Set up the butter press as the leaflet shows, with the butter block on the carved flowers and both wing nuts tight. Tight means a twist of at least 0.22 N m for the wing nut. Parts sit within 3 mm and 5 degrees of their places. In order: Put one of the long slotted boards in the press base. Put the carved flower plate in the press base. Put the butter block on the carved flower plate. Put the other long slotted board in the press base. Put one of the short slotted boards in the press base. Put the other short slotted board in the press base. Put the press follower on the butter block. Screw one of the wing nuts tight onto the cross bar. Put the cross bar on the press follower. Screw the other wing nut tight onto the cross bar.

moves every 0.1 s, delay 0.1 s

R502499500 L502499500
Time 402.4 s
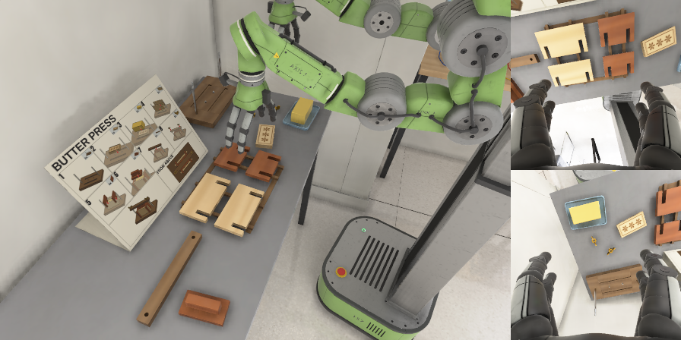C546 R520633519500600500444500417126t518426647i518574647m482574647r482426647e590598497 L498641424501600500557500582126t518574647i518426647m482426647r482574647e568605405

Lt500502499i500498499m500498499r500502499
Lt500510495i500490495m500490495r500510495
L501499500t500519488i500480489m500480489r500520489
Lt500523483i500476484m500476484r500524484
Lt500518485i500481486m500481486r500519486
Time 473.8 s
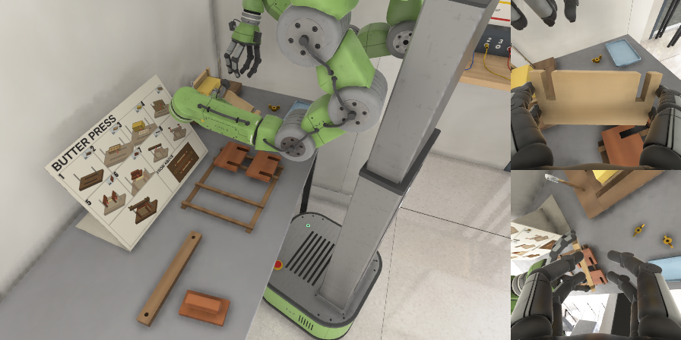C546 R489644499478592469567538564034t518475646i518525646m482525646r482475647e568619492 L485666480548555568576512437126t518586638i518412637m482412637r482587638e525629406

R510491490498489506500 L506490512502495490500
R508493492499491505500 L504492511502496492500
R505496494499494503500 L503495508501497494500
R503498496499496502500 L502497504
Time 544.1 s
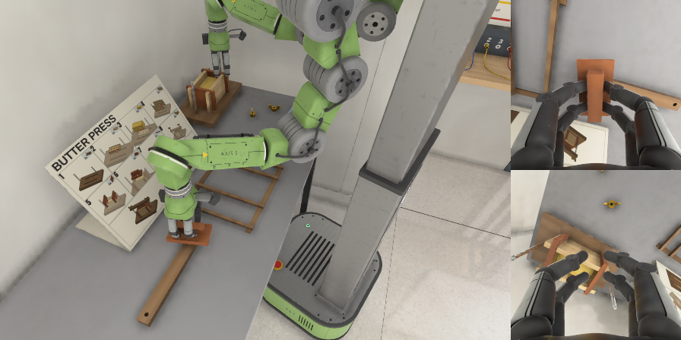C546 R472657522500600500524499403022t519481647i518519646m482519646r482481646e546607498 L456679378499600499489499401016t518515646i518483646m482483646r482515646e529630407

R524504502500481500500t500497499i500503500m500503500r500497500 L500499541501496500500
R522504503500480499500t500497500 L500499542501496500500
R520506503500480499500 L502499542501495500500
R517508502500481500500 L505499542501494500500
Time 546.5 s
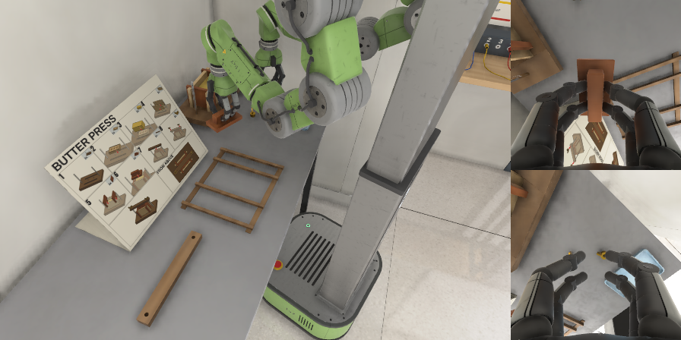C546 R512675526500600500593500538028t519478647i518522646m482521646r482478646e579611488 L475666478500600499572499430016t518515646i518483646m482483646r482515646e517619420

R505506497500481500500 L499490541501488500500i499524489m499524489r499477489
R505505498500481500500 L498491541501489500500
R505506498500481500500 L497493541501489500500
R505506498500480500500 L496494540502489501500
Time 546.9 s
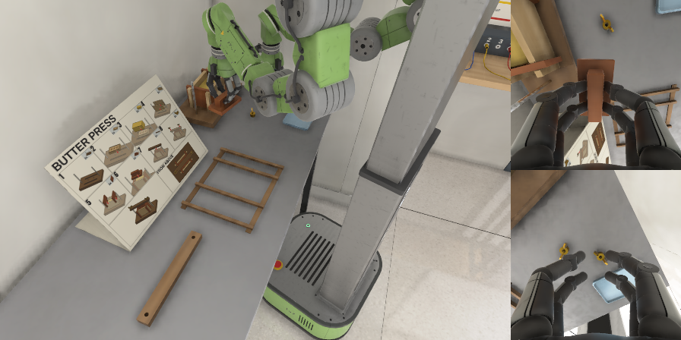C546 R514677525500600500578500563028t519478647i518522646m482521646r482478646e581611487 L474663496500600499583499444016t518515646i518483646m482483646r482515646e510613434

R505506497500480501500 L495493539502490501500
R505505497500481501500 L494493537501490500500
R505506497500481500500 L490494535501491500500
R505506497500481500500 L485496533502493501500
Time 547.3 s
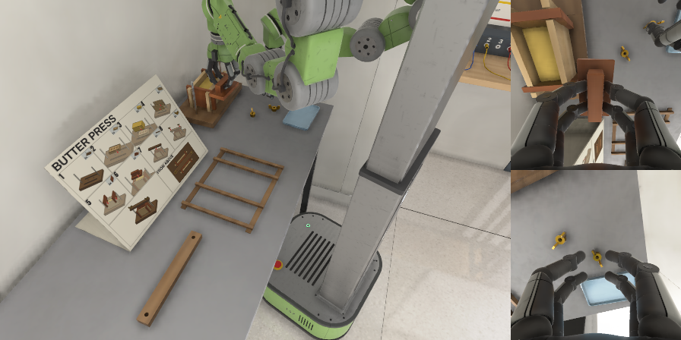C546 R516680524500600500557500582028t519478647i518522646m482521646r482478646e582611486 L473660513501600499590499457016t518515646i518483646m482483646r482515646e505607448

R504506497500481500500 L480497531502495501500
R504505496500482500500 L475499528501497500500
R504504497500485500500 L474500523
R503503498500487500500e501499500 L475502518i499524489m499524489r499477489e482487521
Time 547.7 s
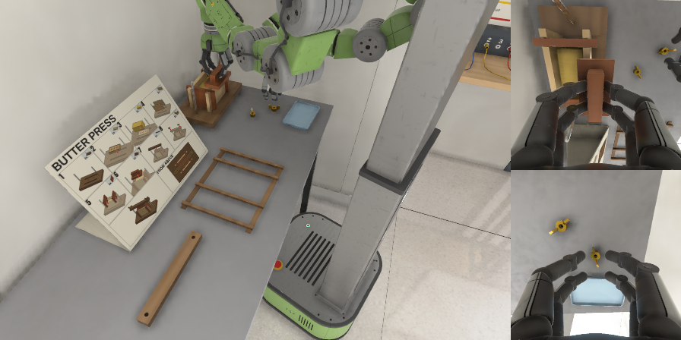C546 R518683524500600500532500595028t519478647i518522646m482521646r482478646e584611486 L464660527501600499593499464016t518515646i518483646m482483646r482515646e497598461

R502502498500491500500 L480503513i499524489m499524489r499477489
R502501498500495500500 L485503509i499524489m499524489r499477489
R501500498500497501500 L491502505i499524489m499524489r499477489
L497504500501500501500i499524489m499524489r499477489
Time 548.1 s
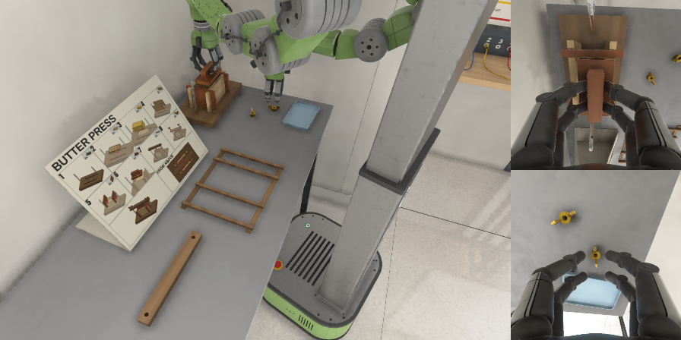C546 R518684524500600500521500598028t519478647i518522646m482521646r482478646e584611485 L456661533501600500593499464016t518515646i518483646m482483646r482515646e493594466

R501499499500500500500 L500503499i499524489m499524489r499477489
R500499499 L500501499i499524489m499524489r499477489
L500500499i499524489m499524489r499477489
Li499524489m499524489r499477489
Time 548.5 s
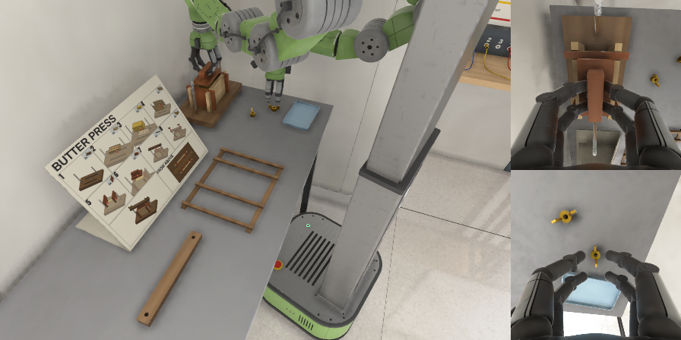C546 R518684523500600500520500598028t519478647i518522646m482521646r482478646e584611485 L456663533500600500593500464016t518515646i518483646m482483646r482515646e493594466

Li499524489m499524489r499477489
Li499524489m499524489r499477489
Li499524489m499524489r499477489
Li499524489m499524489r499477489
Li499524489m499524489r499477489
R500499498 L500498497i499524489m499524489r499477489
Li499524489m499524489r499477489
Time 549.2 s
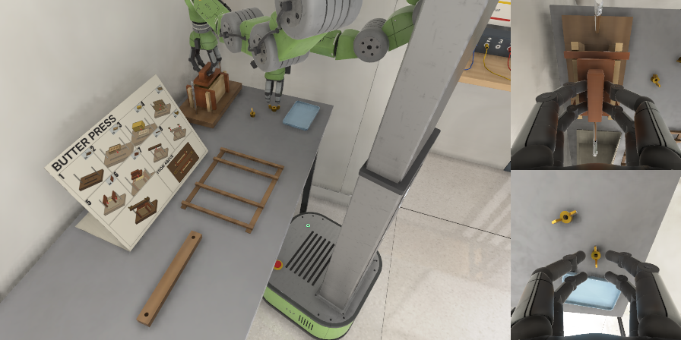C546 R518684523500600500520500598028t519478647i518522646m482521646r482478646e584611485 L456663533500600500593500464016t518515646i518483646m482483646r482515646e493595466

Li499524489m499524489r499477489
Li499524489m499524489r499477489
L501499499i499524489m499524489r499477489
Li499524489m499524489r499477489
L501500498i499524489m499524490r499477489
Lt501484493i499524489m498524490r499477489
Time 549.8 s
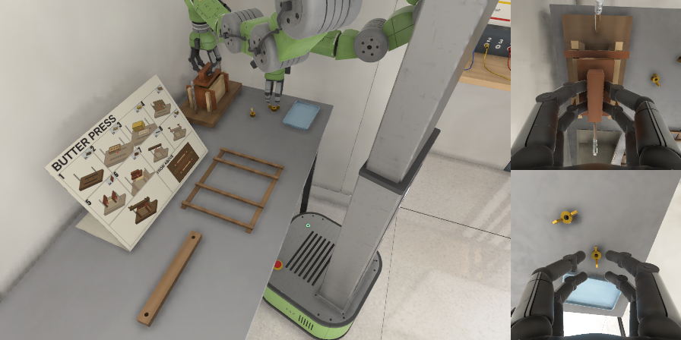C546 R518684523500600500520500598028t519478647i518522646m482521646r482478646e584611485 L456663533500600500593500464016t518515646i518483646m482483646r482515646e493595466

L501501498i499524489m498524489r498477489
L501501498499500500500i498524489m498524489r498477489
L501501498i499524489m498524489r498477489
L501501498i499524489m499524489r499477489
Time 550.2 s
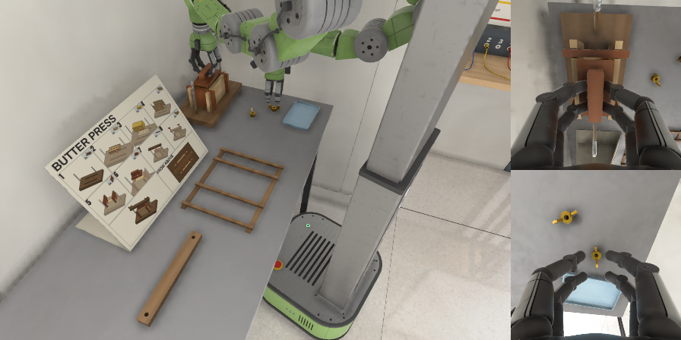C546 R518684523500600500520500598028t519478647i518522646m482521646r482478646e584611485 L456664533500600499593500464016t519515646i518483646m482483646r482515646e493595466

L500502498i499524489m499524490r499477489
L500503498i499524489m499524490r499477489
L500503498i499524489m499524489r499477489
L501503499i499524489m499524490r499477489
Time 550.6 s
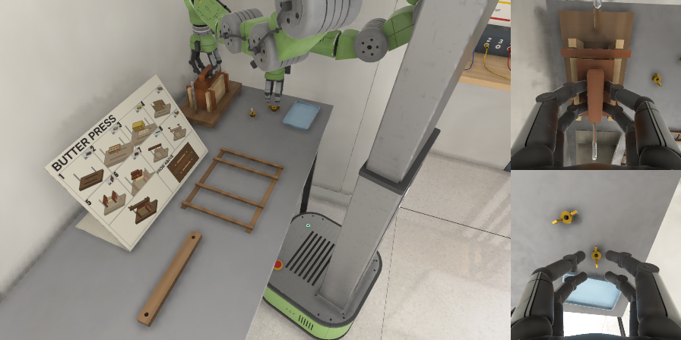C546 R518684523500600500520500598028t519478647i518522646m482521646r482478646e584611485 L456665533500600499593500464016t519515646i518483646m482483646r482515646e493595466

L501503499i499524489m499524490r499477489
L501501499i499524489m499524490r499477489
Li499524489m499524489r499477489
Li499524489m499524489r499477489
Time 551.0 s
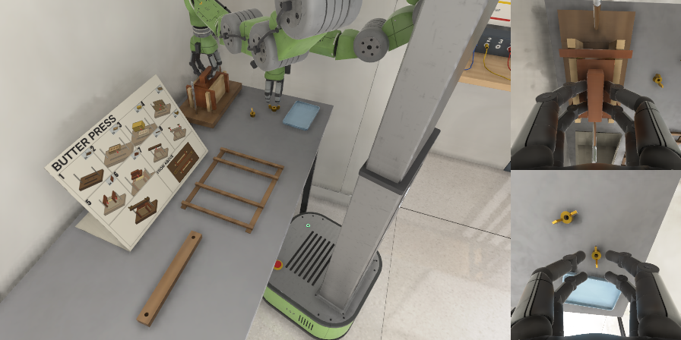C546 R518684523500600500520500598028t519478647i518522646m482521646r482478646e584611485 L456666533500600499593500464016t519515646i518483646m482483646r482515646e493595466

Li499524489m499524489r499477489
Li499524489m499524489r499477489
L501499499i499524489m499524489r499477489
L501500499i499524489m499524489r499477489
L501502499
L500504498
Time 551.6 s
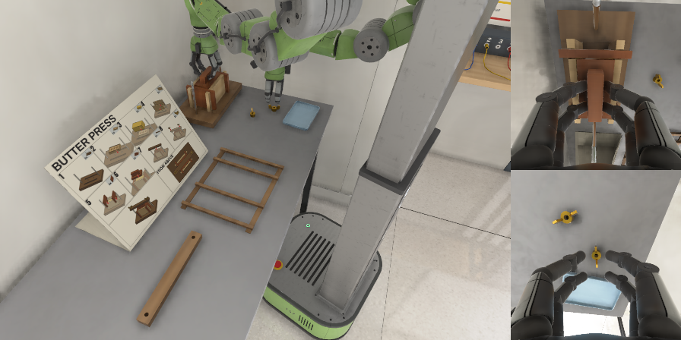C546 R518684523500600500520500598028t519478647i518522646m482521646r482478646e584611485 L456667533500600499593500464016t519515646i518483646m482483646r482515646e493595466

L500505498
L500506499
L501505499
L501503498
